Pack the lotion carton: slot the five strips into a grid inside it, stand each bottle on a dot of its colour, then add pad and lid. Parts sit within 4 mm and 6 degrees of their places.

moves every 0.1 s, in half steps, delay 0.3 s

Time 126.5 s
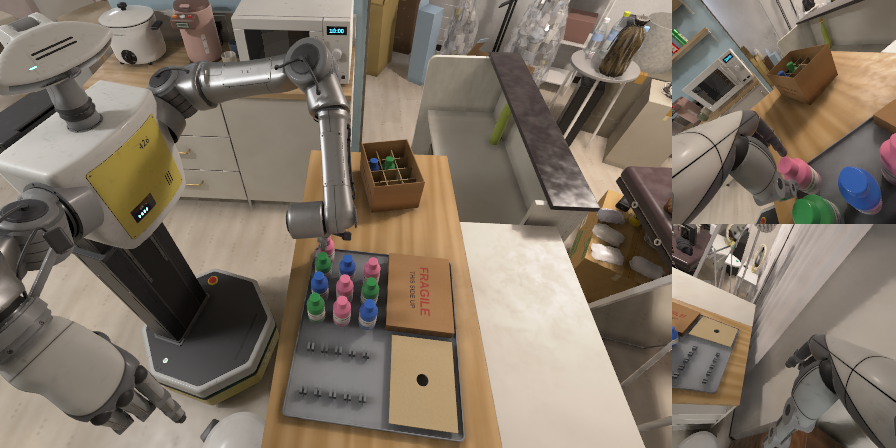C552 R439614278500600500588500452072t509490633i517608636m506547581r489543572e341594259 L491693395500600500484500401023t514477634i517422636m507453580r489456571e484598440

Lt501496500i500507500
Lt501496500i500507500
Lt501496500i500502499
Lt500496499i501507498
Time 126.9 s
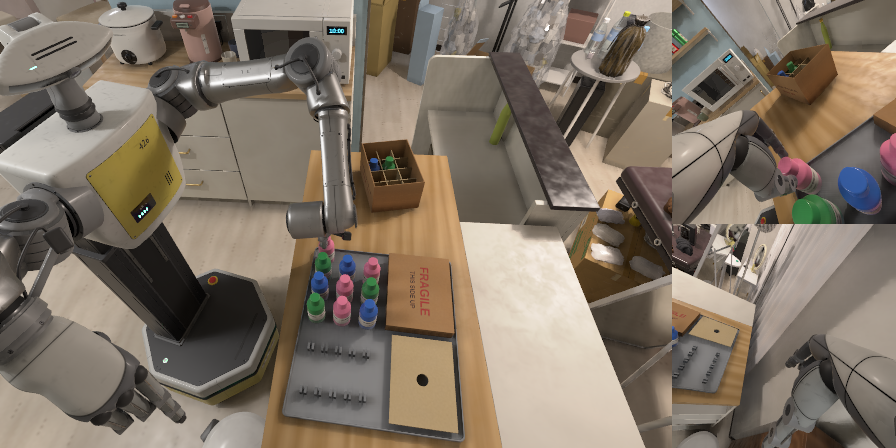C552 R439614278500600500588500452072t509490633i517608636m506547581r489543572e341594259 L491693395500600500484500401014t515471634i517428636m507453580r489456571e484598440

Lt501490497i502512496m500500497r500500497
Lt501486496i502517495
Lt501486496i502515495m500500496r500500497
Lt501485496m500500497r500500497
Lt501485496i502515496m500500497r500500497
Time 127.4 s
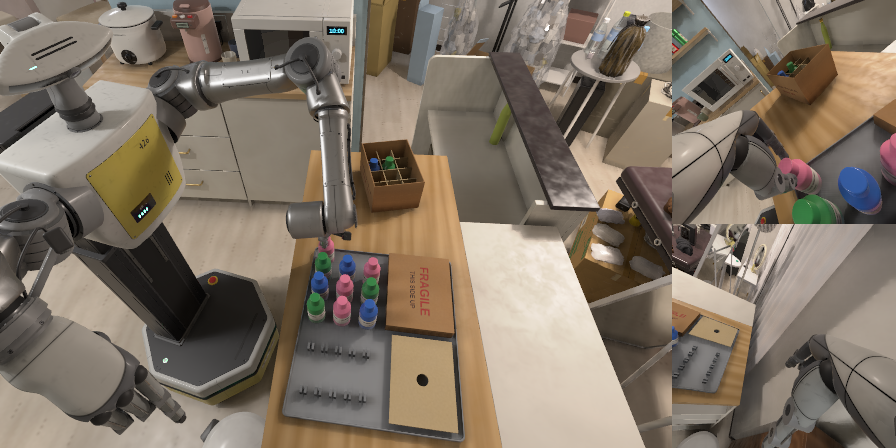C552 R439614278500600500588500452072t509490633i517608636m506547581r489543572e341594259 L491693395500600500484500401010t515469634i517432636m507453579r489456571e484598440

Lt501485496m500500497r500500497
Lt501485496m500500497r500499497
L499496502t501485496m500500497r500499497
L499484502t501485496m500500497r500499497
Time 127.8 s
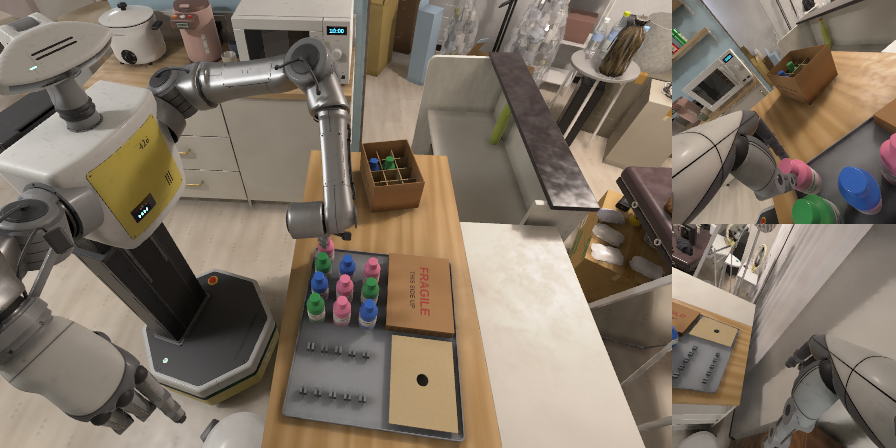C552 R439614278500600500588500452072t509490633i517608636m506547581r489543572e341594259 L491693395500600500484500401010t515469634i516433635m507453575r489456566e484598440

L499468502t501485496m500500497r500499497
L497442503t501485496m500500497
L497418503t501485496m500499498r500499499
L499400504t501485496r500499499
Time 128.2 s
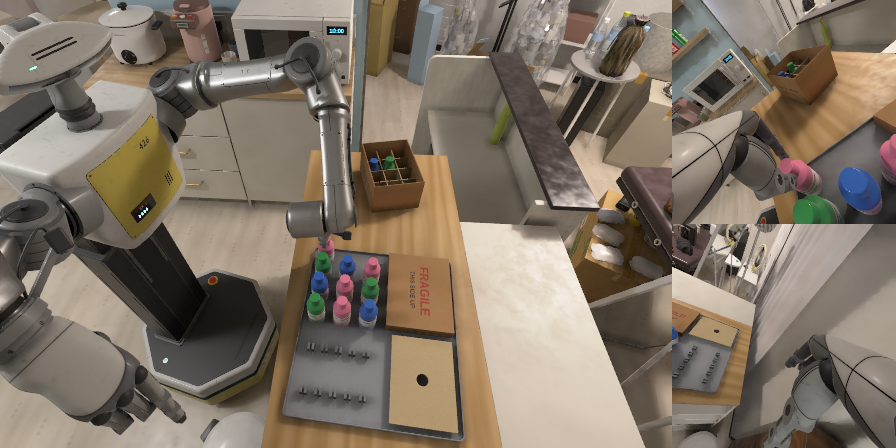C552 R439614278500600500588500452072t509490633i517608636m506547581r489543572e341594259 L491692395500600500484500401010t515469634i516433636m507453571r489455563e484597440

L503396510t501485496m499499499e479442523
L519410530t501485496e481448537
L536428552t501485496e480450547
L552458573t501485496e482460553
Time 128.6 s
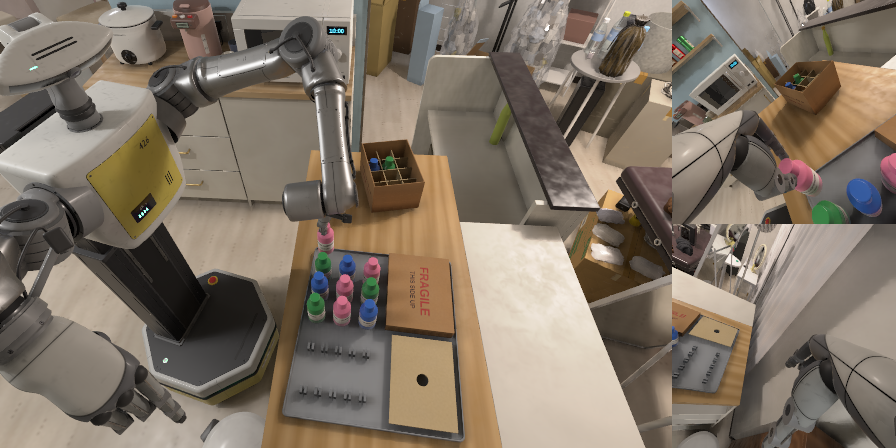C552 R439614278500600500588500452072t509490633i517608636m506547581r489543572e341594259 L491675395500600500484500401010t515469634i516433636m507452568r489454560e481587444

L559484583t501485496e492482559
L563496588t501485496e499500563
L563500588t501485496e501506562
L561500589t501485496e500510558
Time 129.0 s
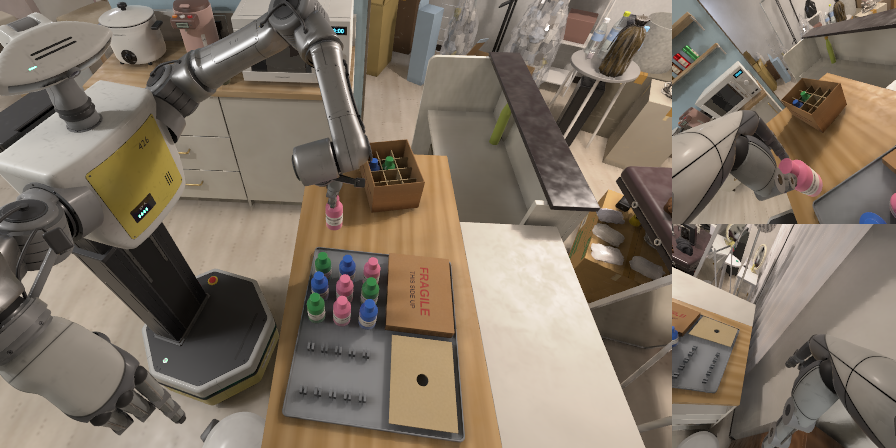C552 R439614278500600500588500452072t509490633i517608636m506547581r489543572e341594259 L496661402500600500484500401010t515469634i516433636m507452568r489454560e477576455

L560500587t501485496e499510554
L562500586t501485496e498512551
L562500586t501485496e497514547
L563500588t501485496e496514545
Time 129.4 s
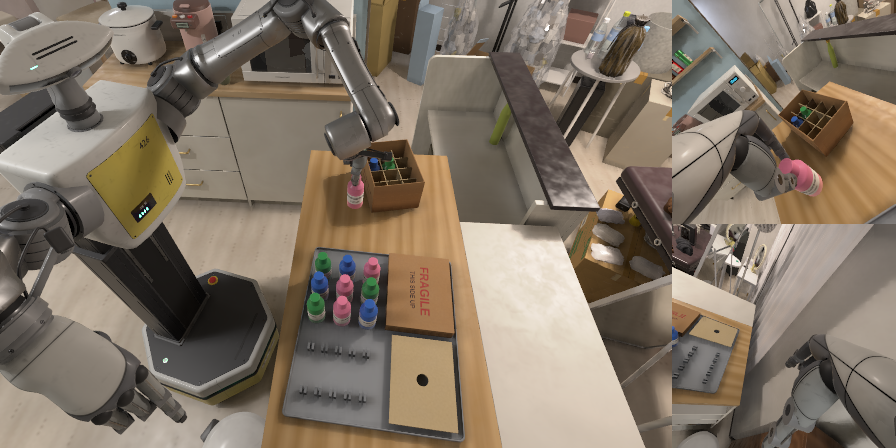C552 R439614278500600500588500452072t509490633i517608636m506547581r489543572e341594259 L511660421500600500484500401010t515469634i516433636m507452568r489454560e477576470

L563500588t501485496e499518542
L563500588t501485496e501524539
L563500588t501485496
L562500586t501485496
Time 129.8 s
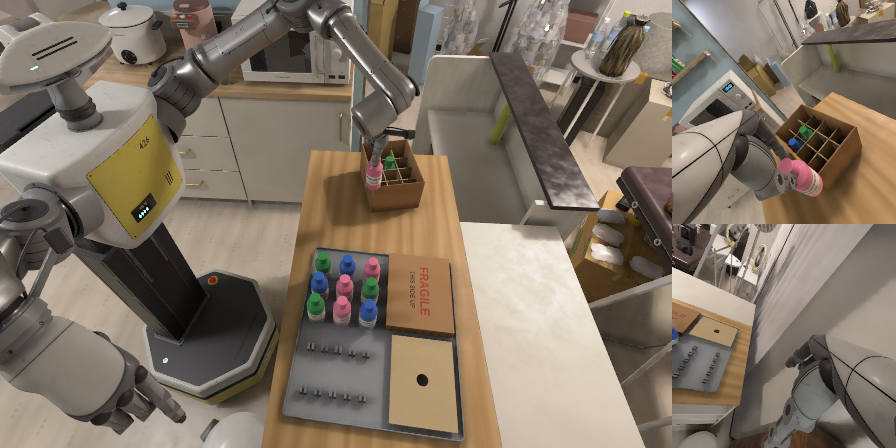C552 R439614278500600500588500452072t509490633i517608636m506547581r489543572e341594259 L527660442499600500484500401010t515469634i516433636m507452568r489454560e475579481

L560500585t500485496
L556500580t500485496
L552498573t500485496
L538498554t500485496
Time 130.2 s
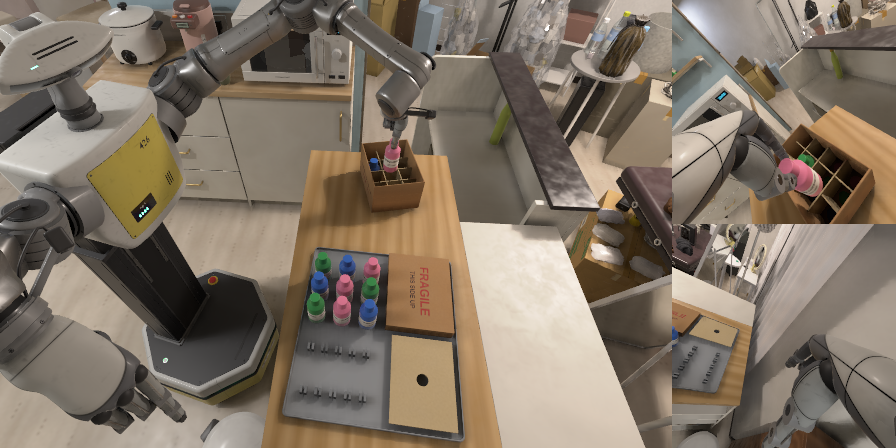C552 R439614279500600500588500452072t509490633i517608636m506547581r489543572e341594259 L541661461499600500484499401010t515469634i516433636m507452568r489454560e475583490

L522498533t500485496
L510498514t500485496
Lt500485496
L498498499t500485496
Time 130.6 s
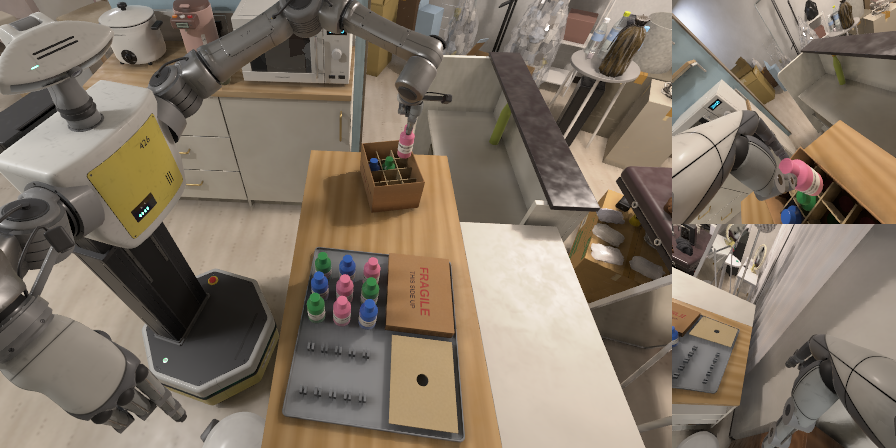C552 R439614279500600500588500452072t509490633i517608636m506547581r489543572e341594259 L552661476499600500484499401010t515469634i516433636m507452568r489454560e476587493

Lt500485496
L496500501t500485496
L497508503t500485496
L497522505499500498500t500485496
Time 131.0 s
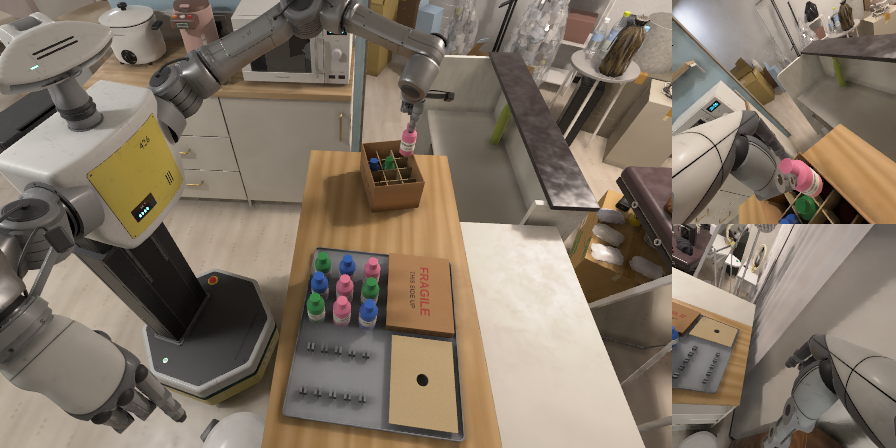C552 R439614279500600500588500452072t509490633i517608636m506547581r489543572e341594259 L554661477500600500484500401010t515469634i516433636m507452568r489454560e476588493

L497542505t500485496
L497556503t500485496
L499556502t500485496
L498552501t500485496
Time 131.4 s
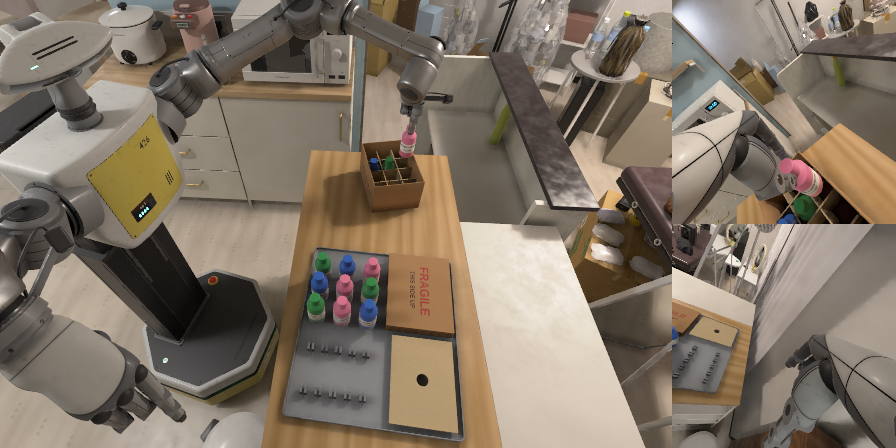C552 R439614279500600500588500452072t509490633i517608636m506547581r489543572e341594259 L554664478501600500484500401010t515469634i516433636m507452568r489454560e476589494

L498560501t500485496
L496570501t500485496e520534482
L496566501t500485496e516530483
L498552501t500485496e515532487
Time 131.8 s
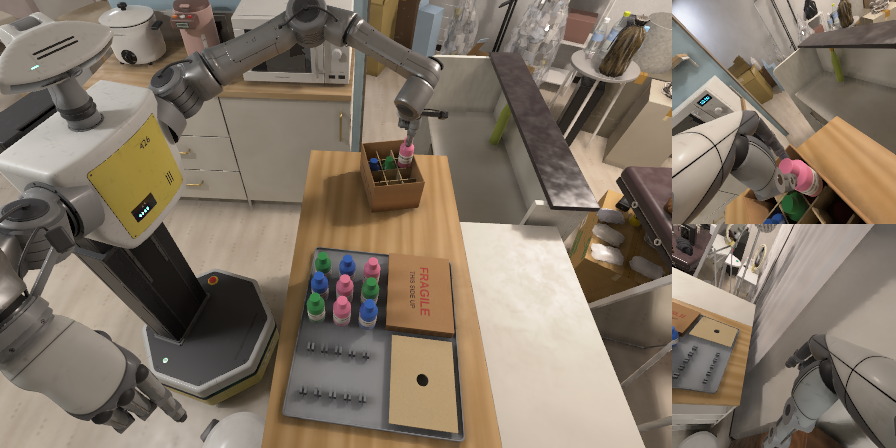C552 R439614279500600500588500452072t509490633i517608636m506547581r489543572e341594259 L554676478501600500484500401010t515469634i516433636m507452568r489454560e478595493

L498534501t500485496
L496520501t500489497i502511497
L496508501t500496499i501504499
Lt500501500i500499500
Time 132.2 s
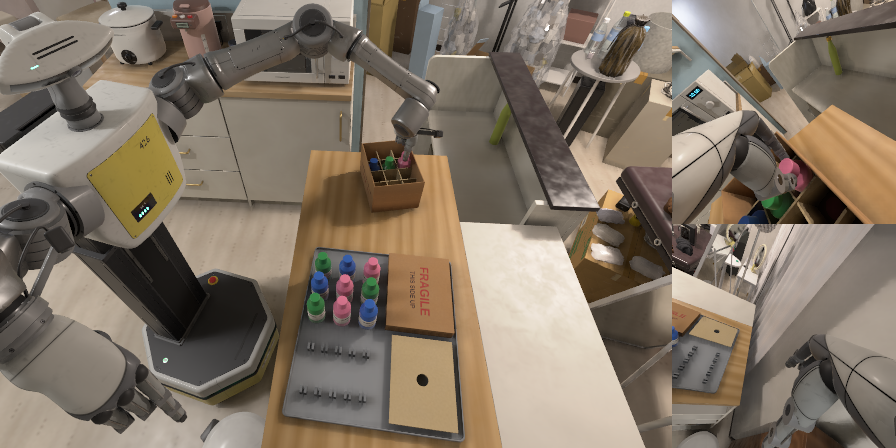C552 R439614279500600500588500452072t509490633i517608636m506547581r489543572e341594259 L554691478501600500484500401010t515469634i516433636m507452568r489454560e481601491

hold
Lt500501500
Lt500501500i500499500
Lt499503500i499497500
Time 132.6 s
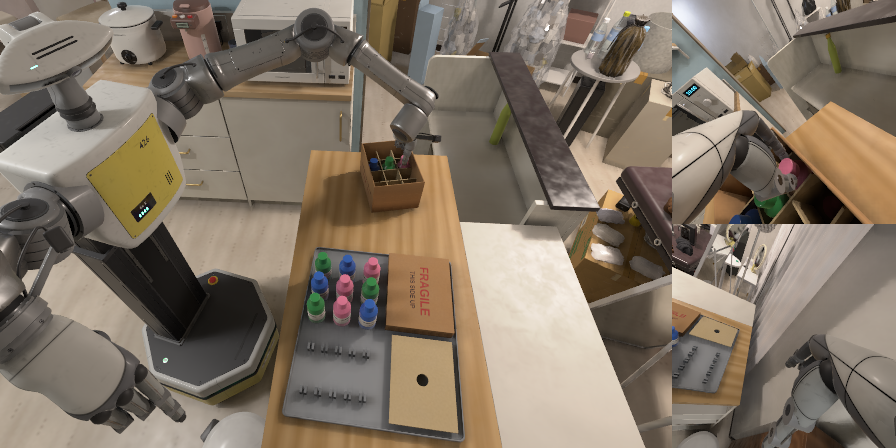C552 R439614279500600500588500452072t509490633i517608636m506547581r489543572e341594259 L554694478501600500484500401012t515470634i517431636m507452568r489454560e482603491

Lt499505499i499493499m500501503r500501503
Lt500503500i500495499m500500505r500501506
Lt500501500m500503506r500501507
Lt500498500i500501500m500501507r500501506
Li500501500m500499505r500501505
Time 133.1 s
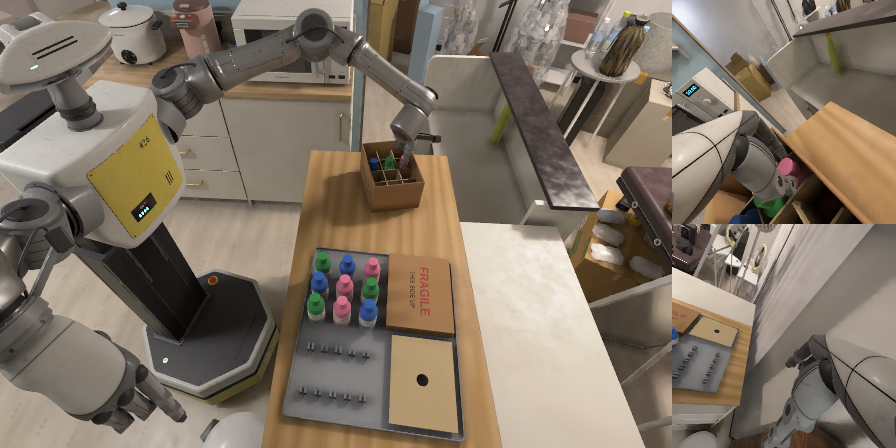C552 R439614279500600500588500452072t509490633i517608636m506547581r489543572e341594259 L554694478501600500484500401017t515473634i516428636m507452568r489454560e482603491

Lm500499505r500501504
Lt500499500r500501503
Lm500500502
L499496502m500500502
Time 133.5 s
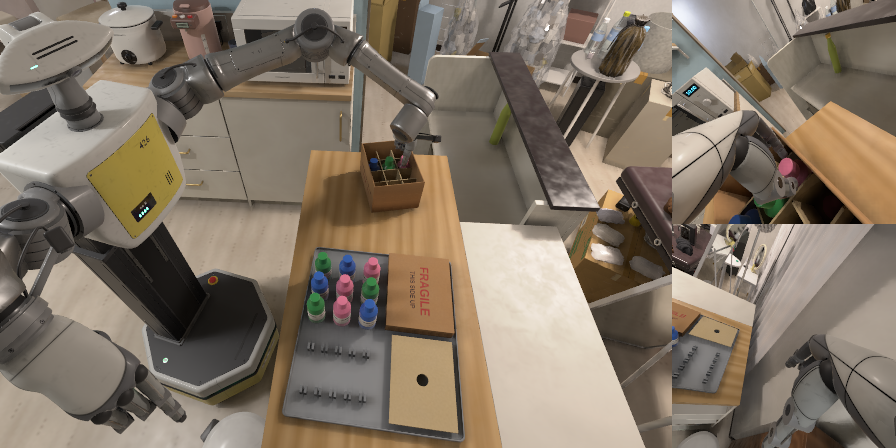C552 R439614279500600500588500452072t509490633i517608636m506547581r489543572e341594259 L554694478501600500484500401018t515474634i516425635m507454576r489456568e482603491

L499486502
L498470501t500503500i500498500
L496446493t500504500i500496500
L491430482
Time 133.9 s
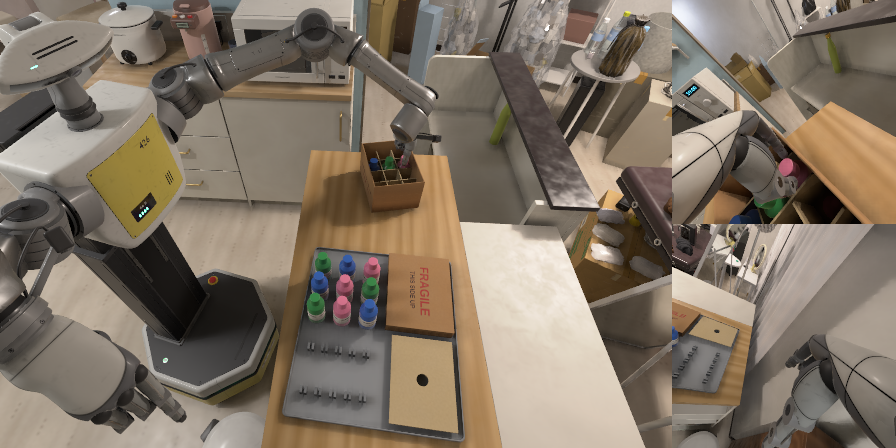C552 R439614279500600500588500452072t509490633i517608636m506547581r489543572e341594259 L554693478501600500484500401017t515473634i516426635m507453580r489457571e482603491

L481446449
L472476418
L470498402
L469504399
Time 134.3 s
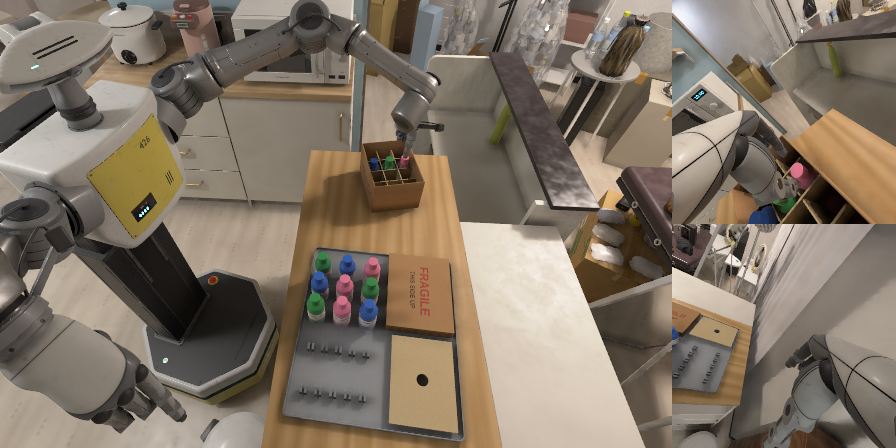C552 R439614279500600500588500452072t509490633i517608636m506547581r489543572e341594259 L553682475501600500484500401022t514476634i517422635m507453580r489457571e480597492

L468504401501500502500
L466504404e516504433
L466506404e513502430
L466504402
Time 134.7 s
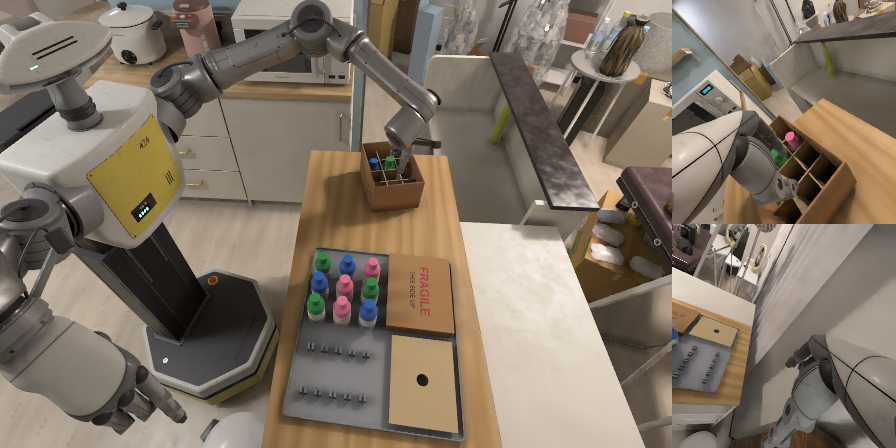C552 R439614278500600500588500452072t509490633i517608636m506547581r489543572e341594259 L547681456501600500484500401023t514476634i517422635m507453580r489457571e482595483

L468504401
L468506403
L468506403
L468504403
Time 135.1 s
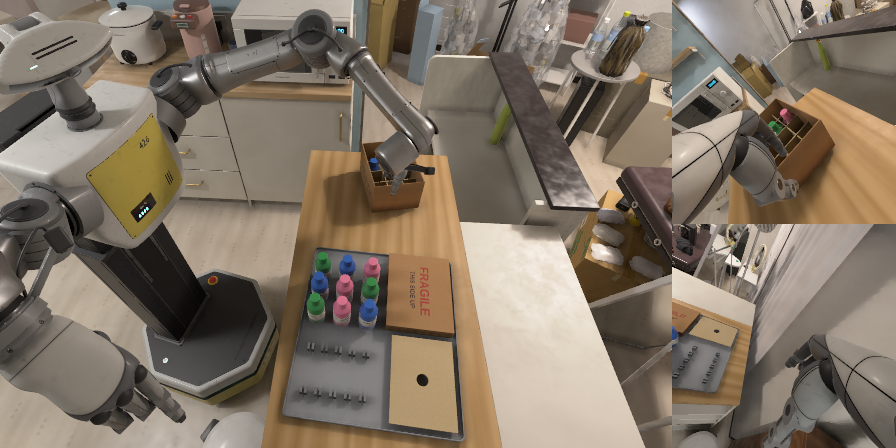C552 R439614278500600500588500452072t509490633i517608636m506547581r489543572e341594259 L539682431501600501484501401023t514476634i517422635m507453580r489457571e485595468

L466504404
L467506406
L468506403498502501500
L469504405
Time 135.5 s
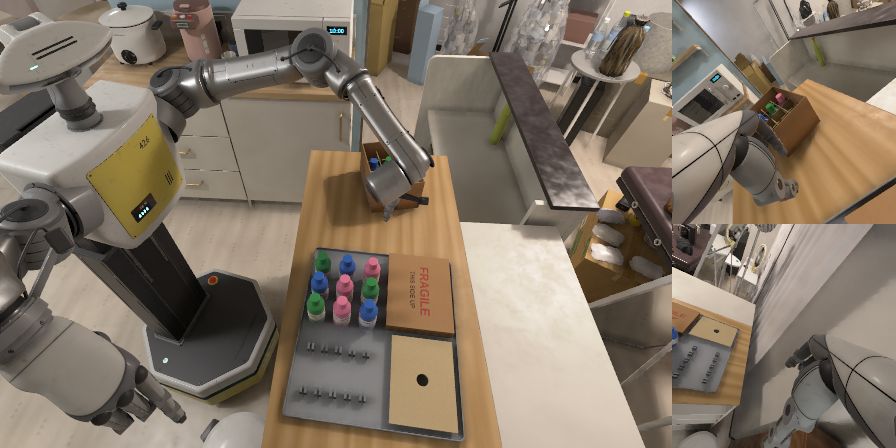C552 R439614278500600500588500452072t509490633i517608636m506547581r489543572e341594259 L532684409501600501484501401023t514476634i517422635m507453580r489457571e486598452

L470504411
L471504421
L478502444
L486500466
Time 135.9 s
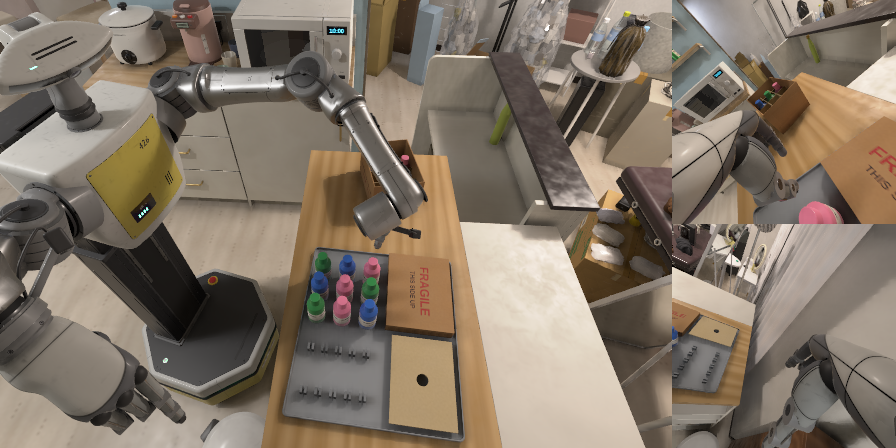C552 R439614278500600500588500452072t509490633i517608636m506547581r489543572e341594259 L525685388500600500484500401023t514476634i517422635m507453580r489457571e484602435

L494500487
L498500499
hold
L499498502500500500500
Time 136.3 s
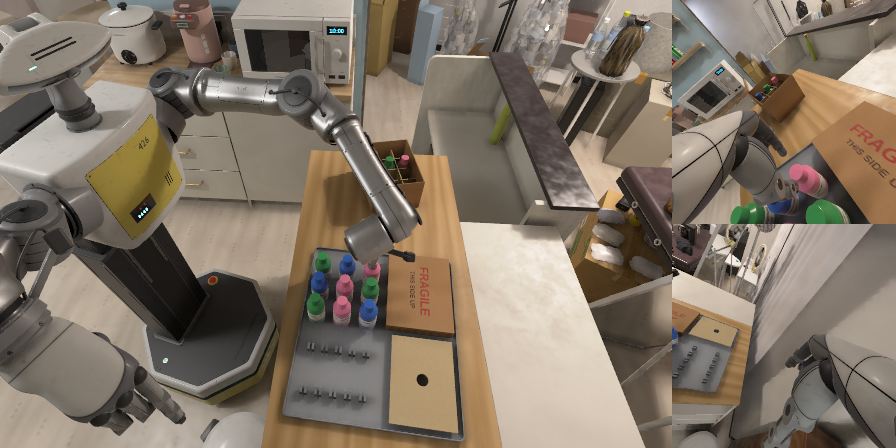C552 R439614278500600500588500452072t509490633i517608636m506547581r489543572e341594259 L521686376500600500484500401023t514477634i517422635m507453580r489457571e481606423

hold
hold
hold
hold
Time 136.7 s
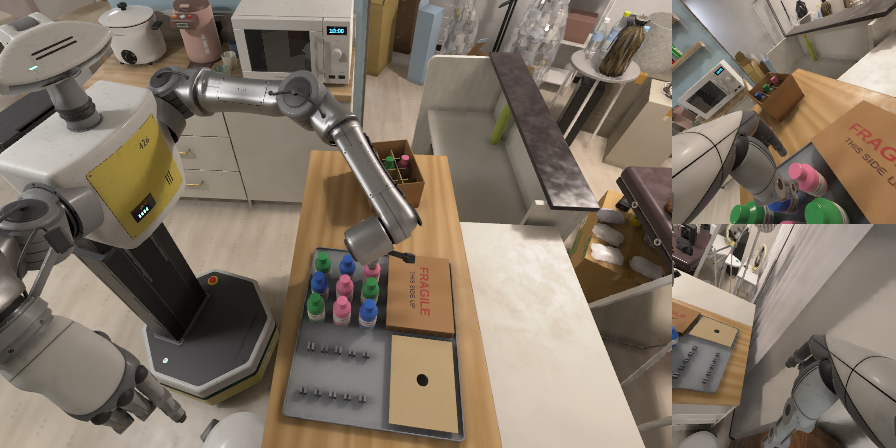C552 R439614278500600500588500452072t509490633i517608636m506547581r489543572e341594259 L521686376500600500484500401023t514477634i517422635m507453580r489457571e481606423

L498498507
hold
hold
L499498502
hold
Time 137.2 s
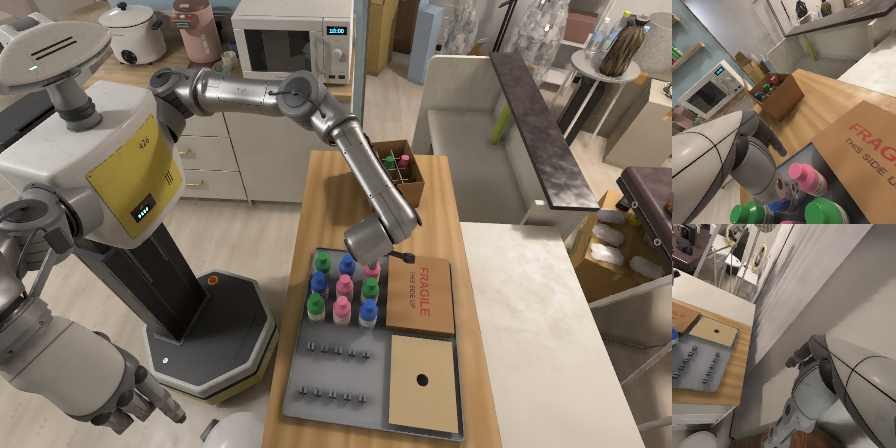C552 R439614278500600500588500452072t509490633i517608636m506547581r489543572e341594259 L521686376500600500484500401023t514477634i517422635m507453580r489457571e481606423

hold
L499504502
L501512502
L501522502
L501528502
L499526502
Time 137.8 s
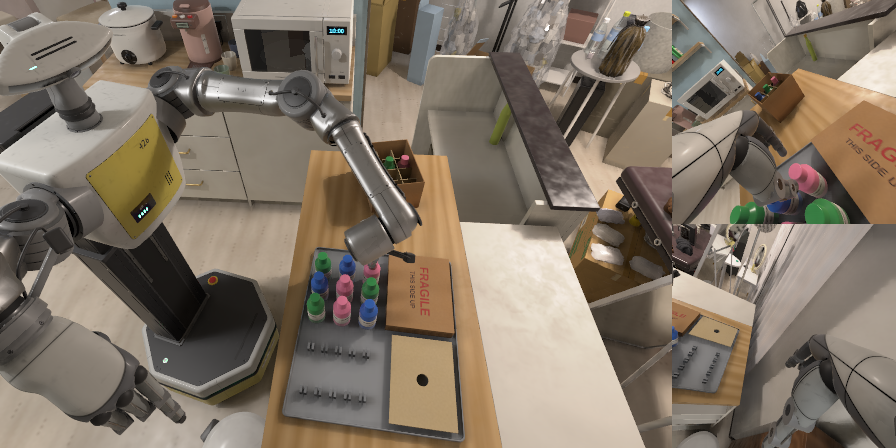C552 R439614278500600500588500452072t509490633i517608636m506547581r489543572e341594259 L521686376500600500484500401023t514477634i517422635m507453580r489457571e481607423

L496516501
L497508503
hold
hold
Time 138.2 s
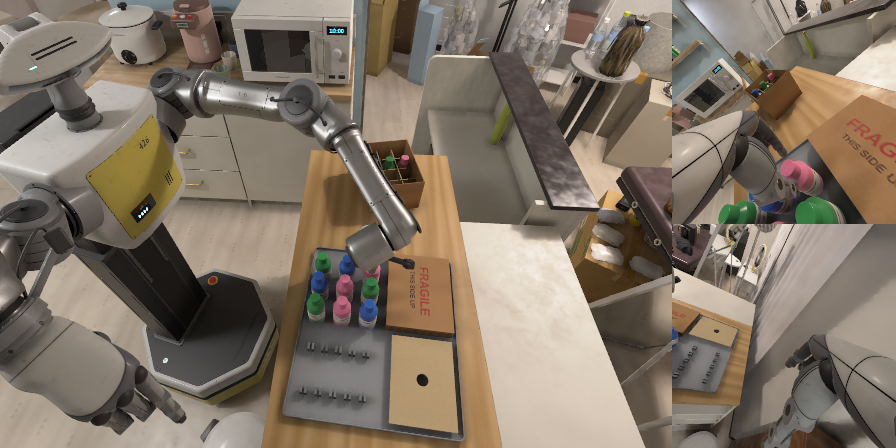C552 R439614278500600500588500452072t509490633i517608636m506547581r489543572e341594259 L522692376500600500484500401023t514477634i517422635m507453580r489457571e481610422

Lt501498500i500501500
Lt501495500i500504500
Lt501495500
Lt501496500i500504500
Lt501497500i500505500
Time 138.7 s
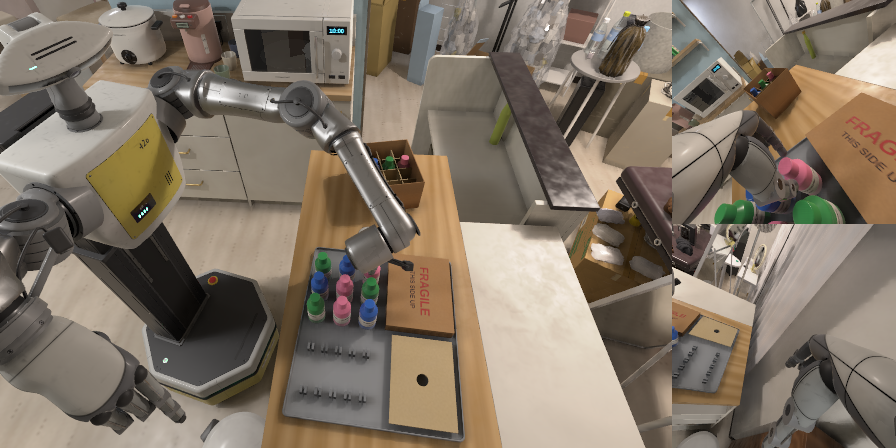C552 R439614278500600500588500452072t509490633i517608636m506547581r489543572e341594259 L522693376500600500484500401022t514476634i517422635m507453580r489457571e481611422

Lt500497500
Lt501497500i500505500
Lt501497500i500505500
Lt501497500i500505500
